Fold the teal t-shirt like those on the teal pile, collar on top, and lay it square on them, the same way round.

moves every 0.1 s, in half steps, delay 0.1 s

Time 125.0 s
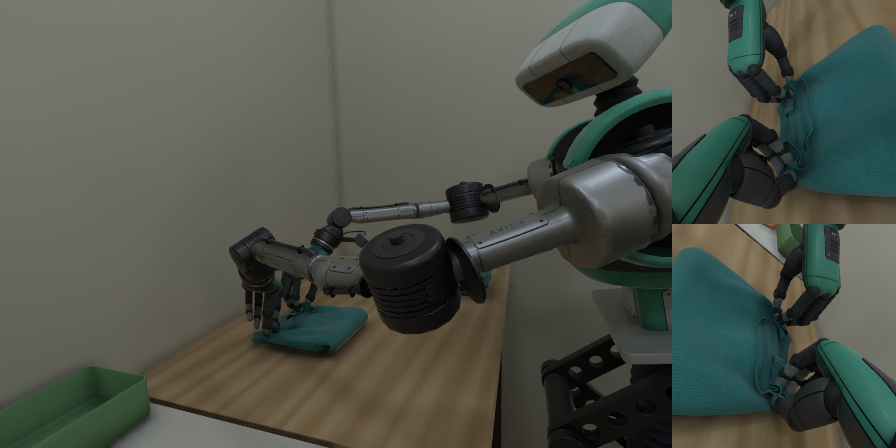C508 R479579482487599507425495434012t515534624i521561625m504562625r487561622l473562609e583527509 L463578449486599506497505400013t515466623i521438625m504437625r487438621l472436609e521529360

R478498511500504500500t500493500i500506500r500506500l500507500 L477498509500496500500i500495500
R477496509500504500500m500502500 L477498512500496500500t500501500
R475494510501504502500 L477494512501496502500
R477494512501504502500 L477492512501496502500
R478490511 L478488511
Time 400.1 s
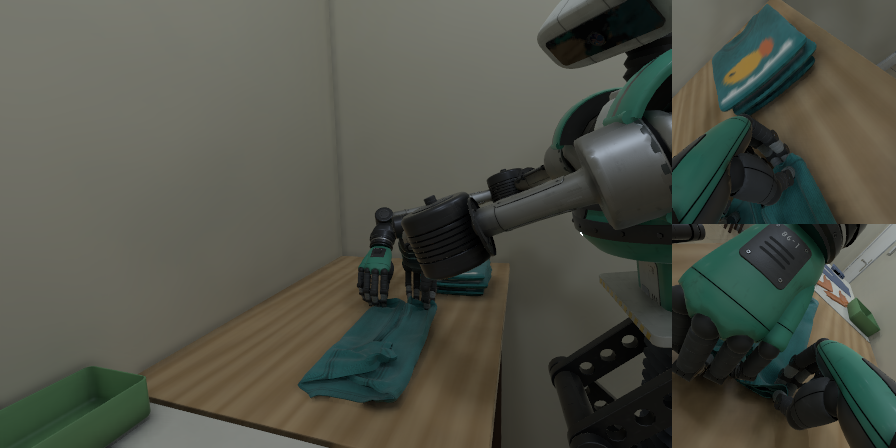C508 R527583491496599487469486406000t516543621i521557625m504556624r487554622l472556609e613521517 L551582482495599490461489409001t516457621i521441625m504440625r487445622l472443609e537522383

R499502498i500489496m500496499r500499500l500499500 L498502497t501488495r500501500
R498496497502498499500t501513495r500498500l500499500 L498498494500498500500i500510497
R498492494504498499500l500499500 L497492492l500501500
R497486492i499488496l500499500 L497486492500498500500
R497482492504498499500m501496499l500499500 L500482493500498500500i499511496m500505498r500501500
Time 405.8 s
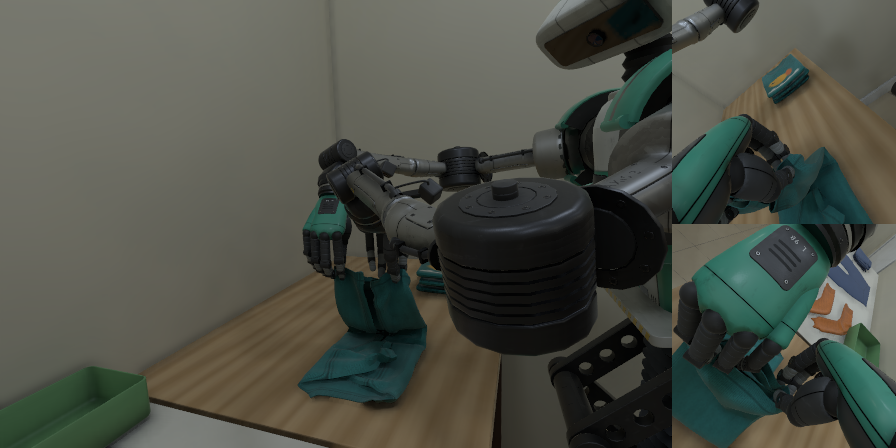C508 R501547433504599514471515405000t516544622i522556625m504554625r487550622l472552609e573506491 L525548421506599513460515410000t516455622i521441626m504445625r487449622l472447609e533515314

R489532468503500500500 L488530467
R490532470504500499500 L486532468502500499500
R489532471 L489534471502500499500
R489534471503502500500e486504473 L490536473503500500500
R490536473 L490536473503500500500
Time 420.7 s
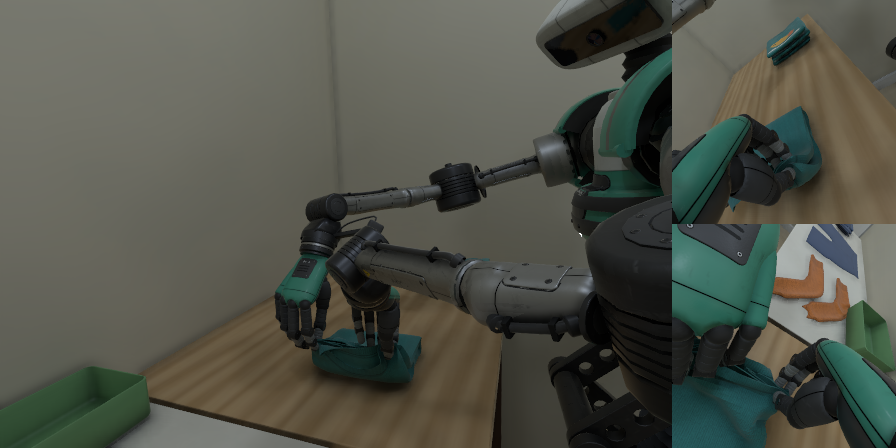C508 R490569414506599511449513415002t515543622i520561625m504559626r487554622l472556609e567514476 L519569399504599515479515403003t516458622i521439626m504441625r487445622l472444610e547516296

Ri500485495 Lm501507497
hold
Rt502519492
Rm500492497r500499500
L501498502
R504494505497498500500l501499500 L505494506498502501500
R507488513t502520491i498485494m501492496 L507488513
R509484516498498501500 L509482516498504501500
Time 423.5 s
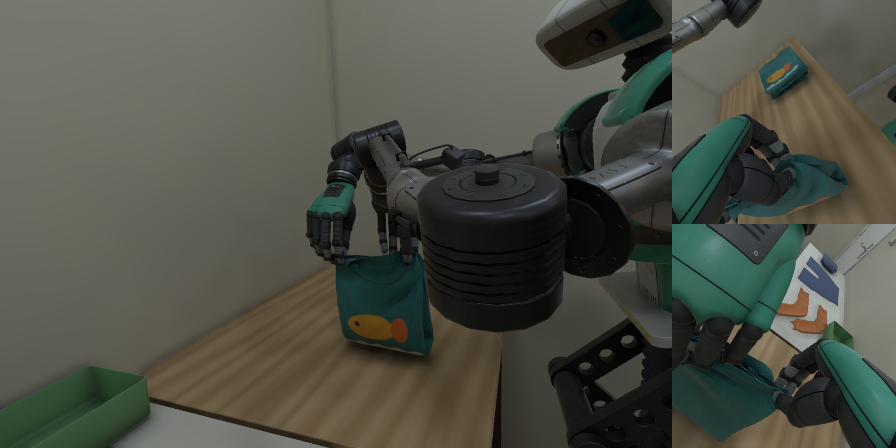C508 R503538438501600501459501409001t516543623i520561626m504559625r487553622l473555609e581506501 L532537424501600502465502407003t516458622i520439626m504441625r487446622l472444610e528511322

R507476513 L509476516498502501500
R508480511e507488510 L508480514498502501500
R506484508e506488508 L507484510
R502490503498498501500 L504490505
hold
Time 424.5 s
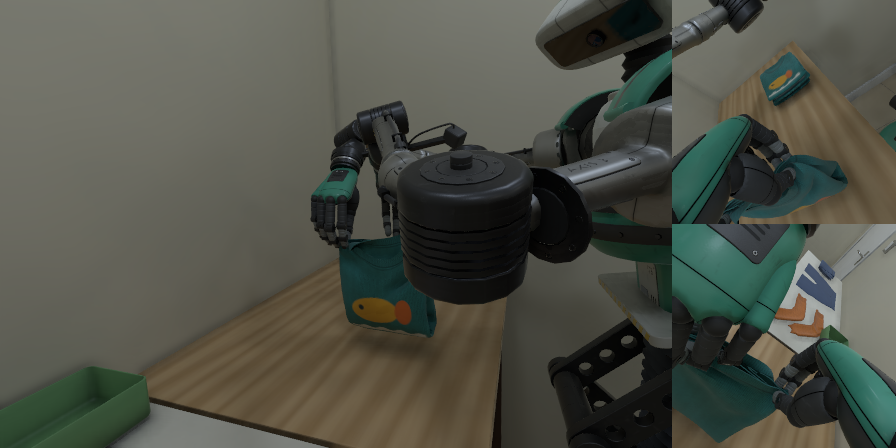C508 R505533441500600500461500408001t516543623i520561626m504559625r487553622l473555609e583504503 L534532428500600501463500407003t516458622i520439626m504441625r487446622l472444610e526509327

hold
hold
hold
hold
hold
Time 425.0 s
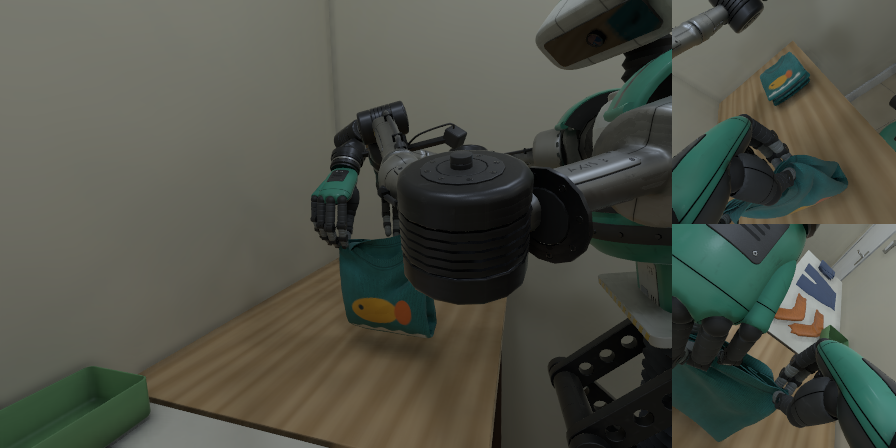C508 R505533441500600500461500408001t516543623i520561626m504559625r487553622l473555609e583504503 L534532428500600500463500407003t516458622i520439626m504441625r487446622l472444610e526509327

R500496500 L500498500
R502484499e499512488 L502486499498500501500e505502506
R502466499501500502500e498514477 L502468499e512502513
R502450499e498502470 L502452499e515494517
R502448499e496494468 L504448499e516490518
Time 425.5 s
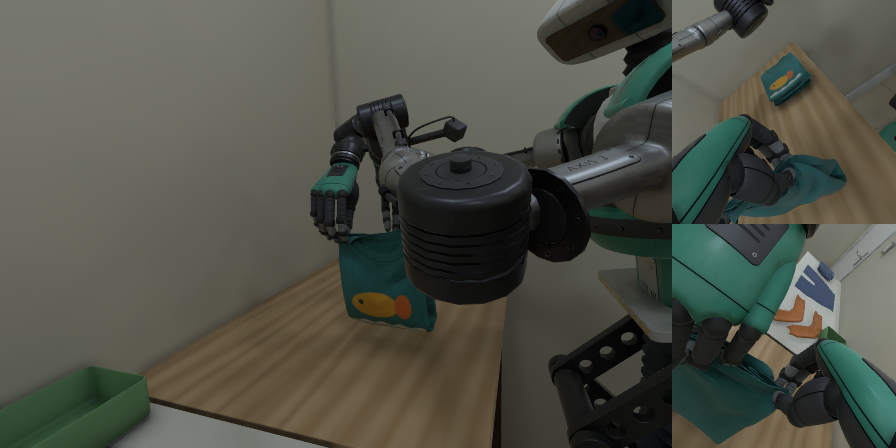C508 R505528441500600500461500408001t516543623i520561626m504559625r487553622l473555609e582506499 L533527428499600500463500407003t516458622i520439626m504441625r487446622l472444610e528509329

R502454499e498488470 L502454499e515486517
R500462500e500486473 L498462501e515484514
R498476501i500484494e503488473 L498474501e517486510
R498492501499500498500e501500477 Le515498507
Re501506487 L500500500
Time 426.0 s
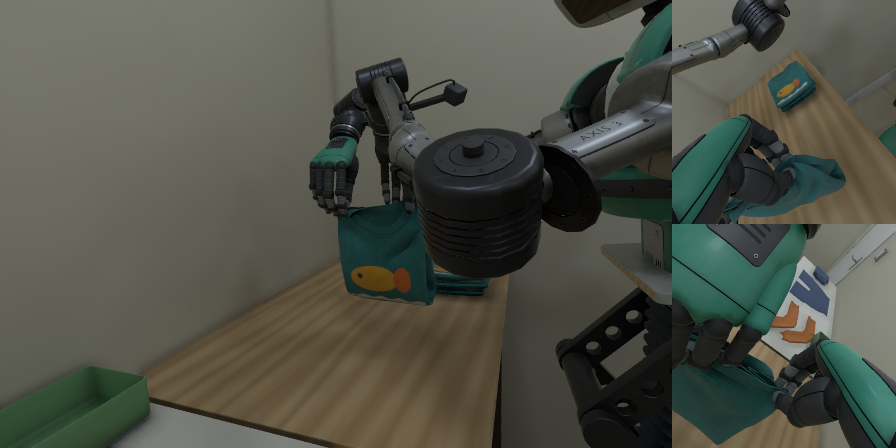C508 R505517441500600500461500408001t516543623i520561626m504559625r487553622l473555609e582503492 L534516428499600500463500407003t516458622i520439626m504441625r487446622l472444610e532506332

hold
hold
hold
hold
R502498499
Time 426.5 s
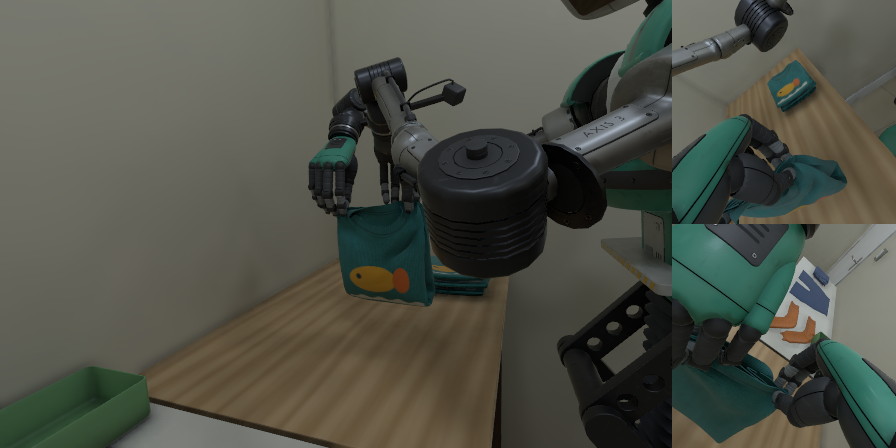C508 R505518441500600499461499408001t516543623i521561626m504559625r487553622l473555609e582504491 L533517428499600500463500407003t516458622i520439626m504441625r487446622l472444610e532506333

hold
hold
hold
hold
hold
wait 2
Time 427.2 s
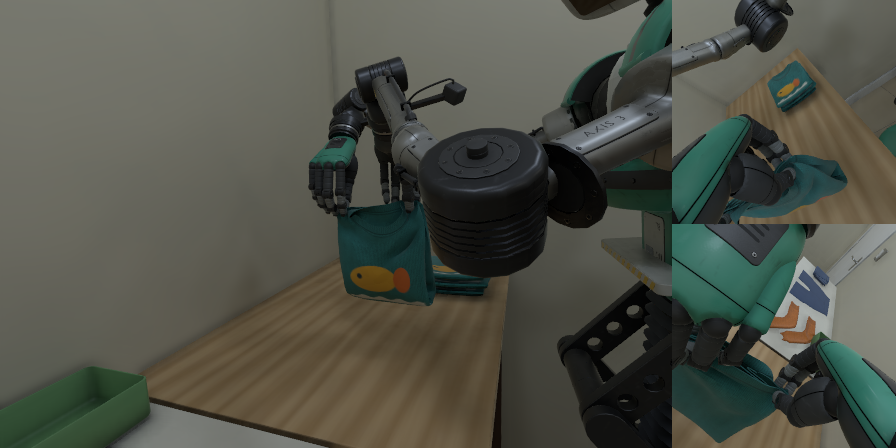C508 R505518441500600499461499408001t516543623i521561626m504559625r487553622l473555609e582504491 L533517428499600500463500407003t516458622i520439626m504441625r487446622l472444610e532506333

hold
B500498497
B500490487
B501477471
B501465455
B501456442
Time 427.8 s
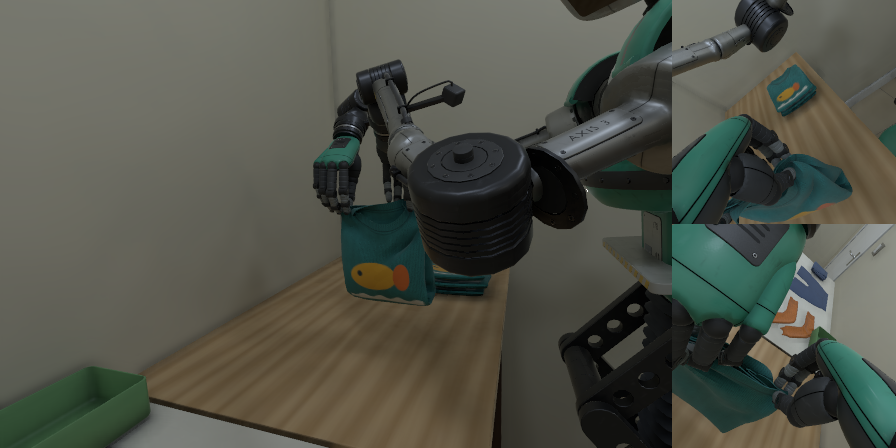C508 R510518452500600500455500411001t516543623i521561626m504559625r487553622l473555609e593504503 L537517438500600501458501409003t516458622i520439626m504441625r487446622l472444610e530506349

B501451436
B501451435
B500455440
B501462450
L499498491502500499500 B501473464
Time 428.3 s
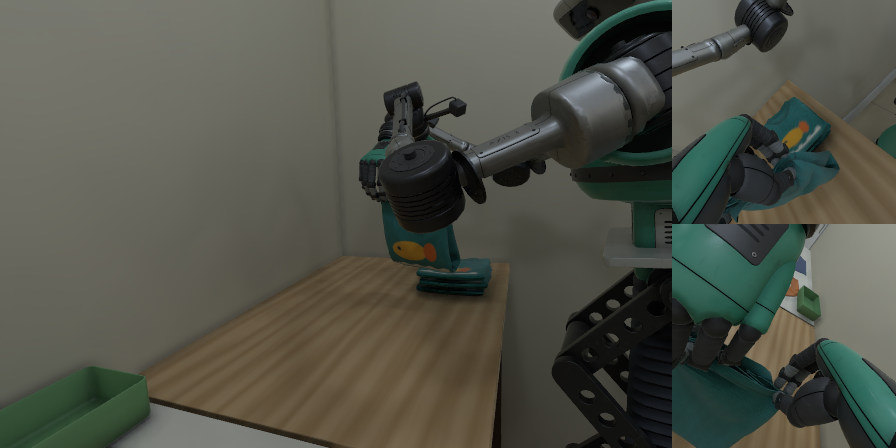C508 R537518503500600499436499423001t515543623i521560626m504559626r487553622l473555609e627504530 L560517482499600500438499421003t517458622i520439626m505442625r487446622l472444610e532506394

B501486481
hold
hold
hold
hold
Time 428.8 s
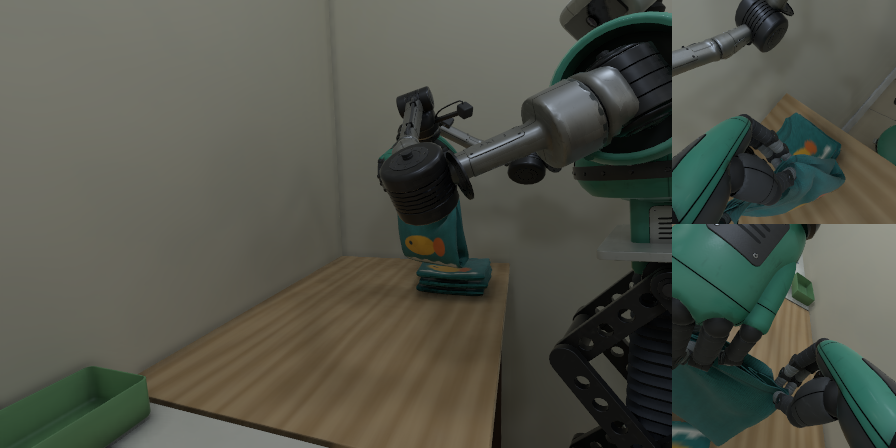C508 R543518511500600499432500426001t515543623i521560626m504559626r487553622l473555609e633504533 L565517489500600500434500425003t517458622i520439626m505442625r487446622l472444610e533506400

hold
hold
hold
hold
hold
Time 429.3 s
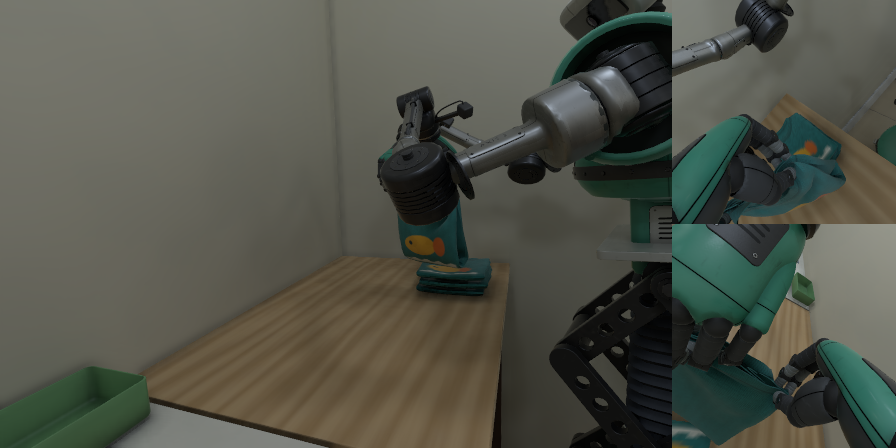C508 R543518511500600499432499426001t515543623i521560626m504559626r487553622l473555609e633504533 L565517490500600500434500425003t517458622i520439626m505442625r487446622l472444610e533506400

hold
hold
hold
hold
hold
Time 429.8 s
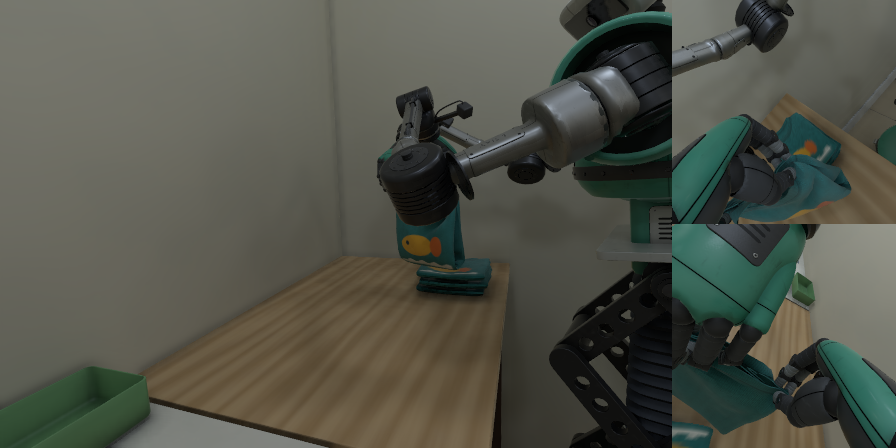C508 R543518511500600499432499426001t515543623i521560626m504559626r487553622l473555609e633504533 L565517489500600500434500425003t517458622i520439626m505442625r487446622l472444610e533506400

hold
hold
hold
hold
hold
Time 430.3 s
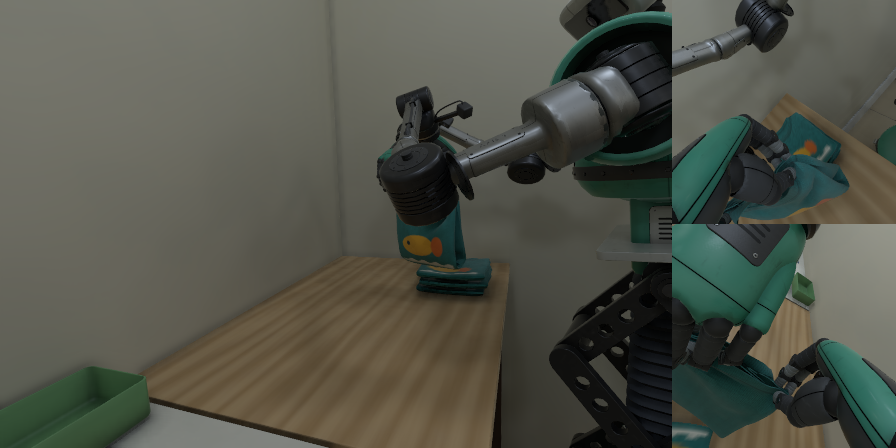C508 R543518511500600499432499426001t515543623i521560626m504559626r487553622l473555609e633504533 L565517489500600500434500425003t517458622i520439626m505442625r487446622l472444610e533506400

hold
hold
hold
hold
hold
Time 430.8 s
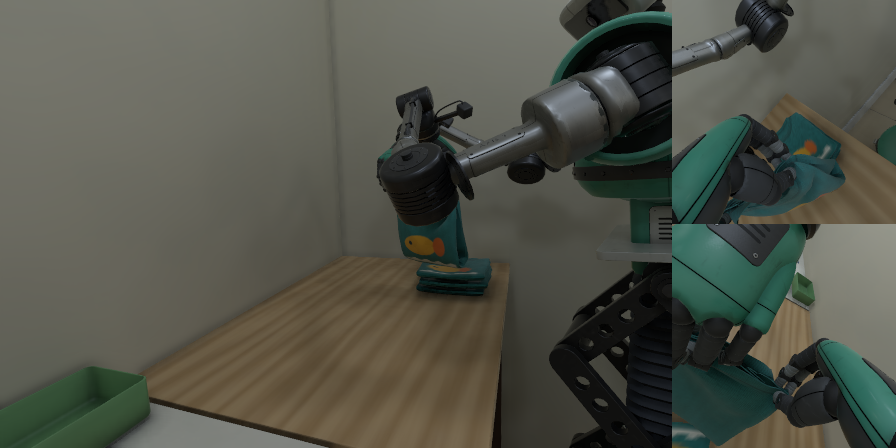C508 R543518511500600499432499426001t515543623i521560626m504559626r487553622l473555609e633504533 L565517489500600500434500425003t517458622i520439626m505442625r487446622l472444610e533506400

hold
hold
hold
hold
hold
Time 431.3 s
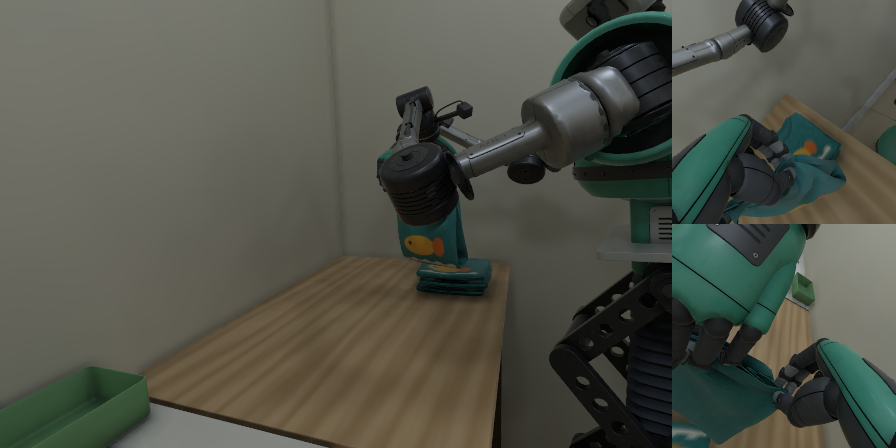C508 R543518511500600499432499426001t515543623i521560626m504559626r487553622l473555609e633504533 L565517489500600500434500425003t517458622i520439626m505442625r487446622l472444610e533506400

hold
hold
hold
R502500499500498500500 L506500501500498500500
R504500499500496500500 L508500501500496500500
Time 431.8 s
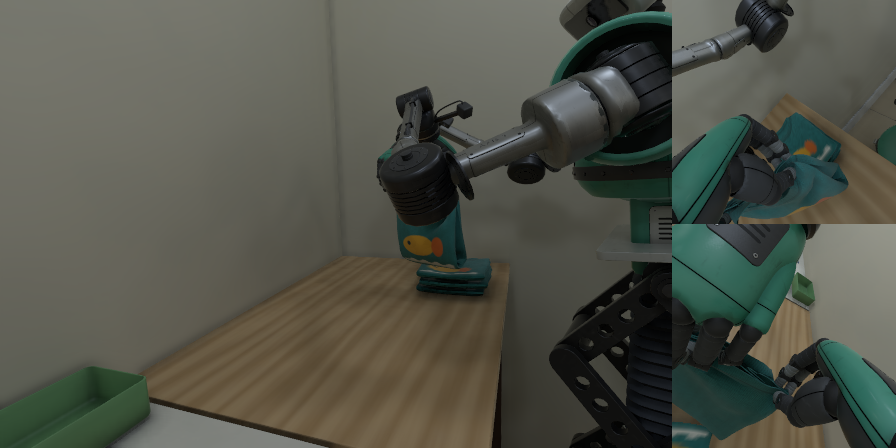C508 R543518511500600499432499426001t515543623i521560626m504559626r487553622l473555609e633504533 L565517489500600500435500424003t517458622i520439626m505442625r487446622l472444610e533506400

R506500498500494500500 L511500502500494500500
R508500497500494500500 L512502503500494500500
R508500497500492500500 L514502505500494500500
R508500497502492499500 L516500505500492500500
R509500496502492499500 L516500505500492500500
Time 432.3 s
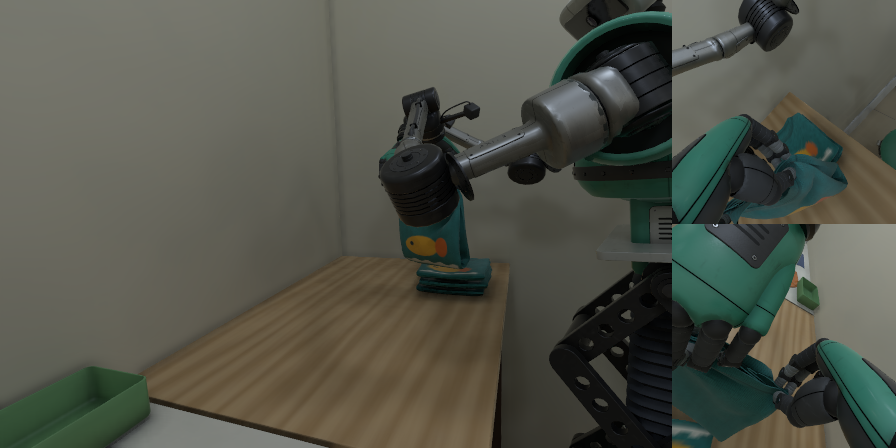C508 R545518511500600499437499422001t515543623i521560626m504559626r487553622l473555609e633504533 L569517490500600500439500421003t517458622i520439626m505442625r487446622l472444610e533507401

R509500496500490500500 L516502505500492500500
R509500496500490500500 L518502504500492500500
R511502495500490500500 L518502504500490500500
R511504495500490500500 L516504505500490500500
R511502495500490500500 L518504504500490500500
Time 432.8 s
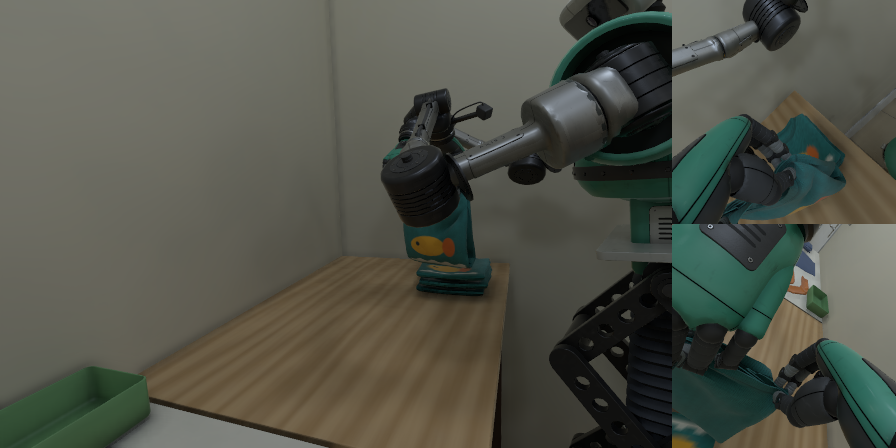C508 R547519509500600500444500417001t516543623i521561626m504559626r487553622l473555609e633505533 L573518492500600500446500416003t517458622i520439626m505442625r487446622l472444610e533507403

R511502495500490500500 L518504504500490500500
R511504495500490500500 L516504505502490499500
R509506496500490500500 L516504505502492499500
R509506496500490500500 L515504504500492500500
R511506495500490500500 L515506504500492500500
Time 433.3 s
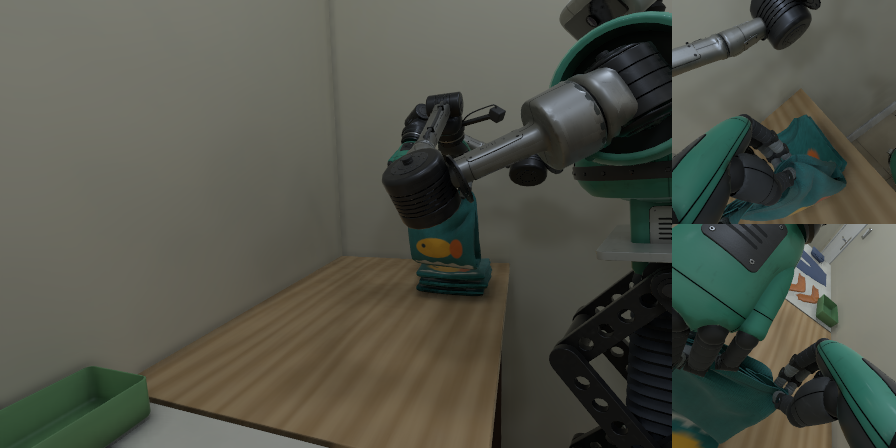C508 R550520508500600500453500412001t516543623i521561626m504559626r487553622l473555609e634506533 L578520493500600500453500411003t516458622i520439626m505442625r487446622l472444610e534508404

R510504493500490500500 L512504503500492500500
R508504494500492500500 L512504503500494500500
R506504495500494500500 L511504502500494500500
R508504497502494499500 L511504502500494500500
R506502498500494500500 L508504501500496500500
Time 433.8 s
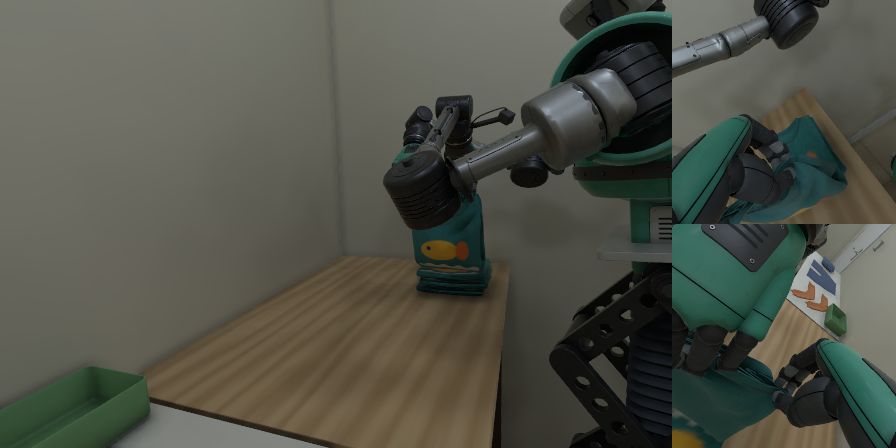C508 R552521507500600500459500409001t516543623i521561626m504559625r487553622l473555609e634507533 L581521494500600500460500408003t516458622i520439626m505442625r487446622l472444610e535509405

R503500498 L506502501500498500500
R502500499500500500500
L500498500
hold
hold
hold
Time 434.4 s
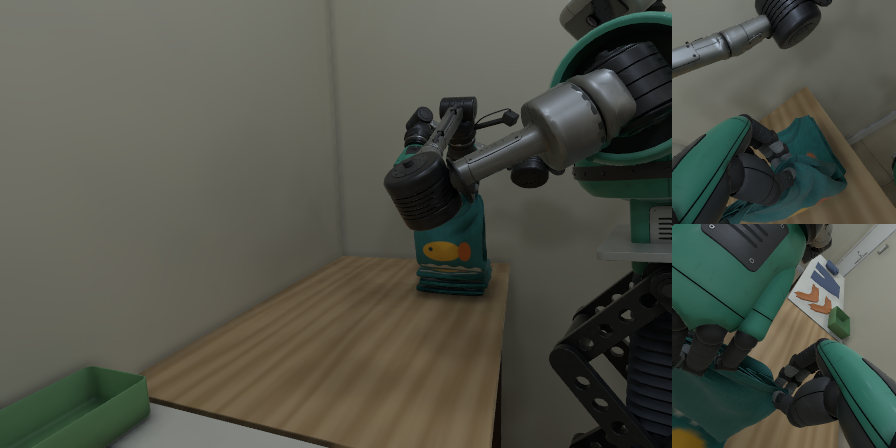C508 R553522507500600500461500408001t516543623i521561626m504559625r487553622l473555609e635507533 L582521494500600500461500408003t516458622i520439626m505442625r487446622l472444610e535509406

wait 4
R497504500 L500506500
R496510501500498500500 L497510500
R496514501 L497514500500498500500
R497516502 L497516500
R498518504500498500500 L498518501
R499518506 L499518506500498500500
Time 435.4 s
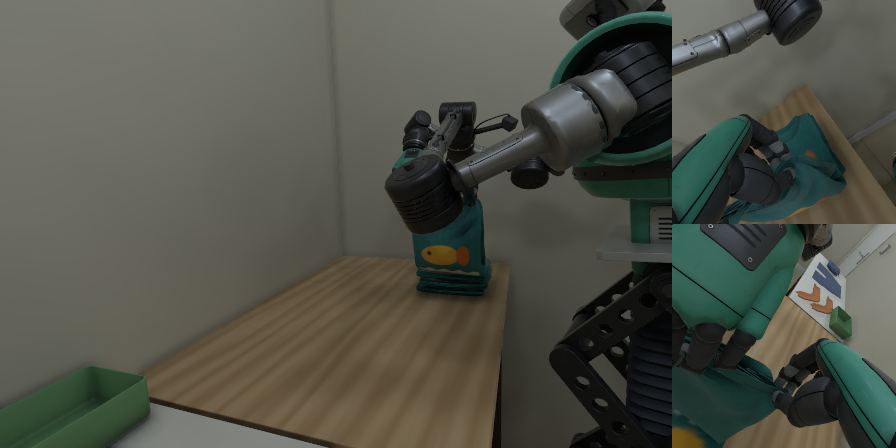C508 R552525507500600500462500407001t516543623i521561626m504559625r487553622l473555609e634508533 L581525495500600500462500408003t516458622i520439626m505442625r487446622l472444610e535511404

R499516506 L500516507
R501516509 L503516508
R504518512 L504516509
R505516514 L507516513
R508514514 L507516517
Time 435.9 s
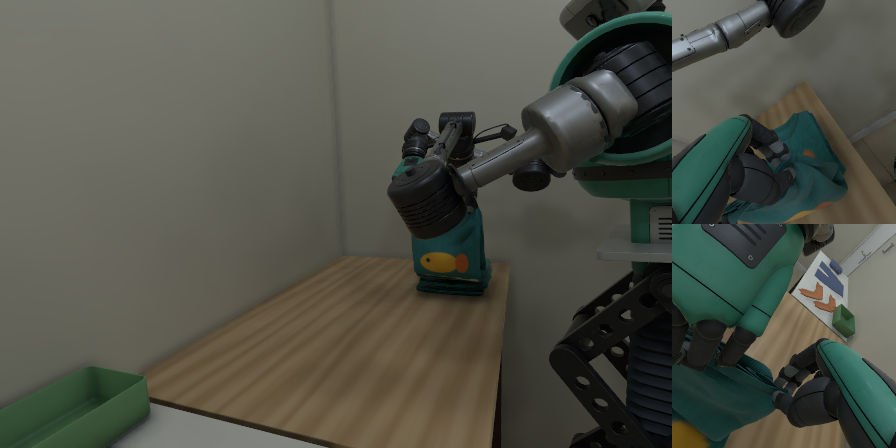C508 R552530509500600500463500407001t516543623i521561626m504559625r487553622l473555609e636510533 L581530497500600500463500407003t516458622i520439626m505442625r487446622l472444610e537513405

R510514517 L509516519
R511514522 L510514520
R512514523 L512514521
R512514523 L514514522
R512514523 L514514522
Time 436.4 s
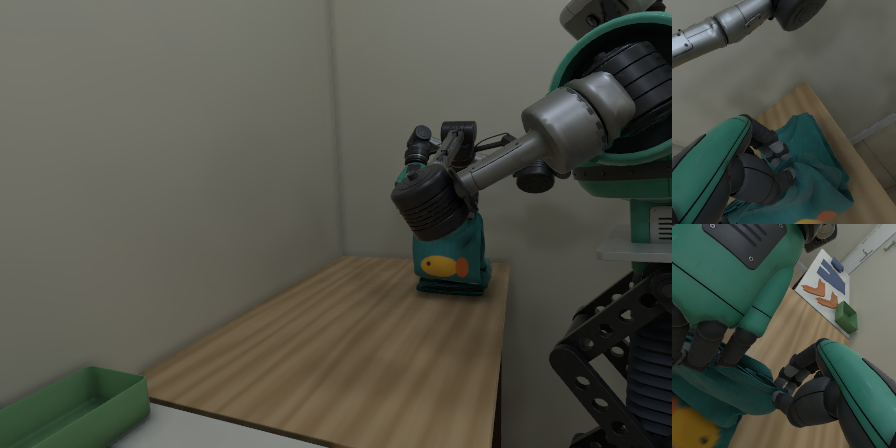C508 R555534515500600500463500407001t516543623i521561626m504559625r487553622l473555609e640511534 L584534502500600500463500407003t516458622i520439626m505442625r487446622l472444610e539514410

R512516523 L512516523
R512516523 L512516523500500500500
R510516525 L511516522
R509516523 L511516522
R511516522 L511516522
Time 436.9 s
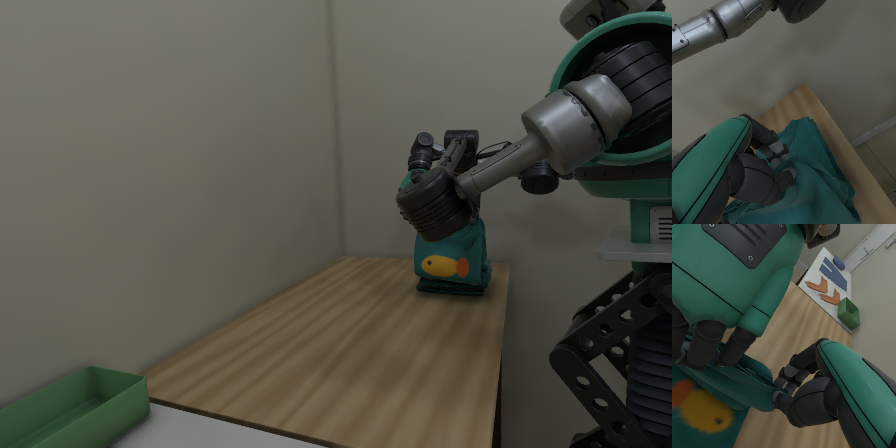C508 R558539521500600500463500407001t516543623i521561626m504559625r487553622l473555609e643512535 L587539509500600500463500407003t516458622i520439626m505442625r487446622l472444610e542516415

R511516522 L511516522
R510518520 L511516522
R508518521 L510516520
R508516521 L510516520
R508516521 L510516520
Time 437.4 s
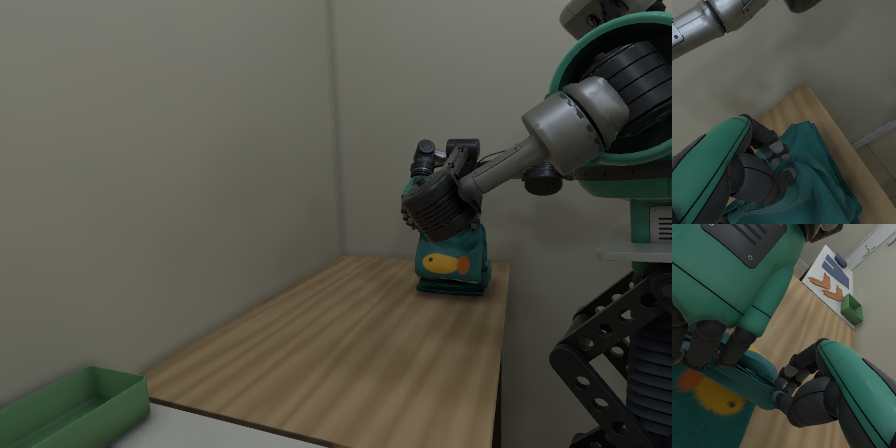C508 R561544527500600500463500407001t516543623i521561626m504559625r487553622l473555609e646513536 L590543515500600500463500407003t516458622i520439626m505442625r487446622l472444610e545517420

R509516519 L509518519
R509516519 L510516517
R509516519 L509516519
R509516519 L509514519
R507516517 L507514517
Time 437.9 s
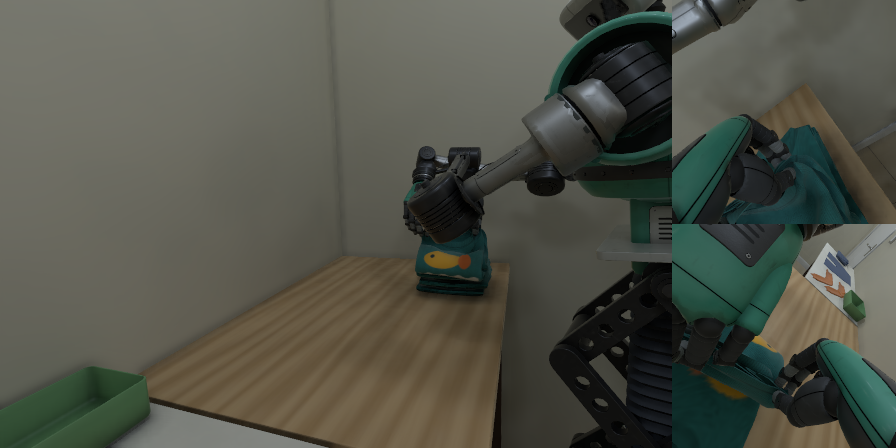C508 R563548532500600500463500407001t516543623i521561626m504559625r487553622l473555609e647514536 L592548520500600500463500407003t516458622i520439626m505442625r487446622l472444610e548518424

R507514517 L509514516500502500500
R507512517 L508514514
R506512515 L506512515
R507512513 L505512514
R507510513 L507512513
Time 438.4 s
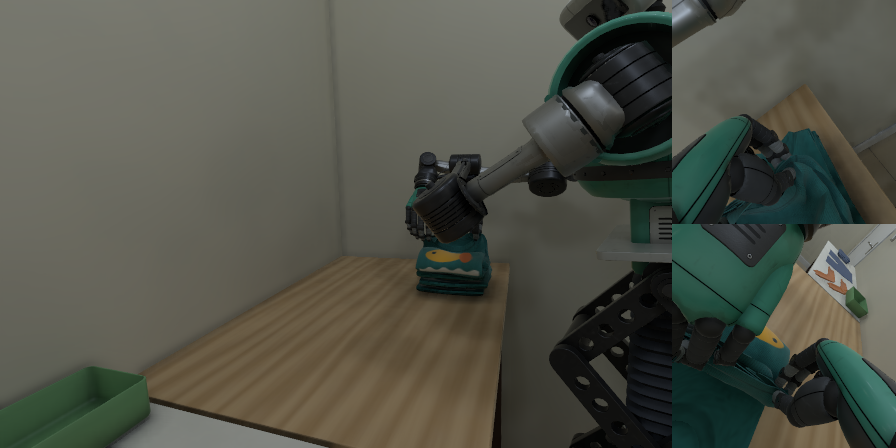C508 R565552537500600500463500407001t516543623i521561626m504559625r487553622l473555609e649514536 L594552524500600499462500408003t516458622i520439626m505442625r487446622l472444610e551519427

R507510513 L507510513
R505510511 L505508511
R504510509 L504510509
R504508509 L504508509
L504504505
